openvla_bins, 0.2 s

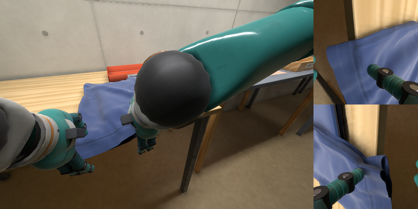R -56 51 330, -30 28 91, 32 93 -18, 70, tips 0 -11 145, 12 76 146, -12 76 146. L -180 80 289, -17 25 95, -17 -96 22, 70, tips 0 10 146, 12 -76 146, -12 -76 146. Base. Head -20 32. Camera 263, 0 -85 -53

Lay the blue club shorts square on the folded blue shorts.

128 129 129 128 128 128 141 128 128 128 128 128 128 128 128 128 128 128 128 128 128 128 140 128 128 128 128 128 128 128 128 128 128 128 128 128 128
